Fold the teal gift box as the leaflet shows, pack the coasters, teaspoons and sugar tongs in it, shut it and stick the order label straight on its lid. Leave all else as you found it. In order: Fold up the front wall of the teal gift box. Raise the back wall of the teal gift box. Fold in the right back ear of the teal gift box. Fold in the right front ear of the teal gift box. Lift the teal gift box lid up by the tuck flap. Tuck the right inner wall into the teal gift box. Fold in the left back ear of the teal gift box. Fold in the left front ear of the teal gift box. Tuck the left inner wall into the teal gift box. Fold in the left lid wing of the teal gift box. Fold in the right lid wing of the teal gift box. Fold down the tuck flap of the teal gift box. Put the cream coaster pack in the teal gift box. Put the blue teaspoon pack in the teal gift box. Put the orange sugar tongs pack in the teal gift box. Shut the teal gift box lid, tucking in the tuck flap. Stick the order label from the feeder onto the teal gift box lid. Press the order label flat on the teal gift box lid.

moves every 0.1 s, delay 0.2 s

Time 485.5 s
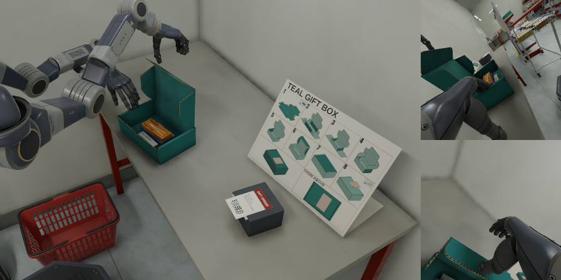C542 R464675550505600504573493568070t515504624i521589625m504590625r488590622l472590609e415660464 L415732557523594473437535569096t515512623i521393624m503394625r487393621l472397603e349687529

R499511498
R497510496 Li501503501
R496511494
R495513494t499499500 Lm500524503
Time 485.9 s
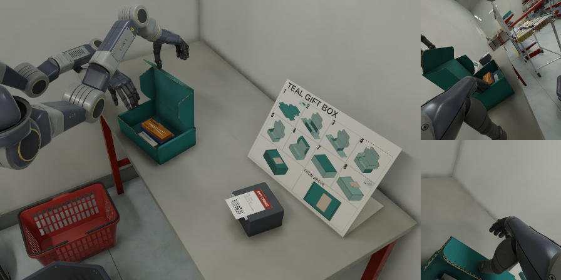C542 R463680549505600505573493568070t516505624i521589625m504590625r488590622l472590609e414663463 L415732557523594473437535569096t515512623i521393624m504394625r487393621l472397603e349687529

R495513494
R493513493 Li500503501
R492513492
R491512491
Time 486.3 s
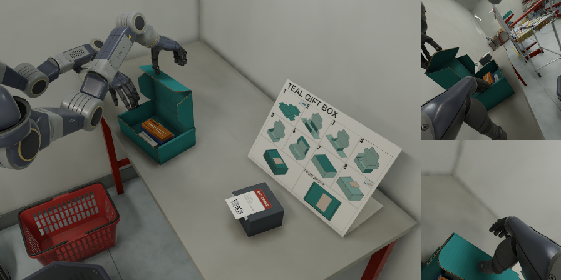C542 R461685547505600505573493568070t516504624i521589625m504590625r488590622l472590609e412669461 L415732557523594473437535569096t515512623i521394624m504394625r487393621l472397603e349687529

R490512491t499500500
R489512490e489515493
R489512490 Lm500523503
R489513489 Li500504501
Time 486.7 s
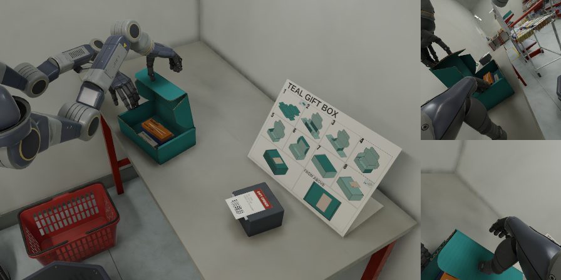C542 R457689543505600505573493568071t515504624i521589625m504590625r488590622l472590609e408676458 L415732557523594473437535569096t515512623i521394624m504394625r487393621l472397603e349687529

R490514489
R490515490
R490516490
R491516491t499502500
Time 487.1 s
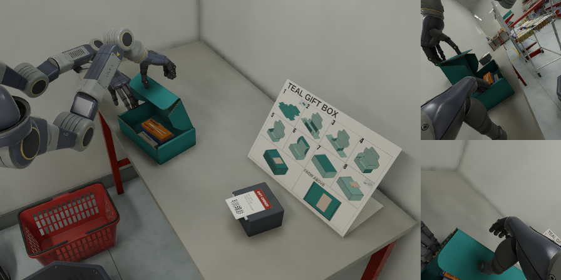C542 R451694538505600505573493568072t515503624i521589625m504590625r488590622l472590609e405682454 L415732557523594474437535569096t515512623i521394624m504394625r487393621l472397603e349687529

R493514492
R496510495 Li499505501m500522503
R499506498t500504501 Li499506501
Li499507502
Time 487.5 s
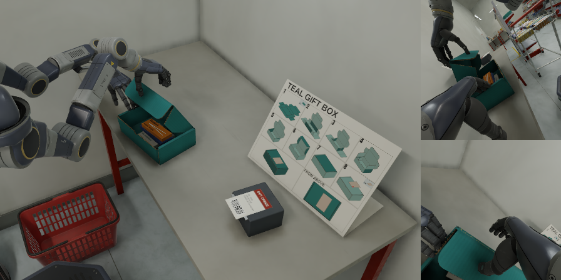C542 R447699535505600504573494568073t515502624i521589625m504590625r488590622l472590609e403687450 L415732557523594474437535569096t515512623i521394624m504394625r487393621l472397603e349686529

Rt500505501 Li500509503m501522503
Li500511503
R501504500500500500500t500506500 Li500511503
R501507499499500501500 Li500512503m501521503
R499510498
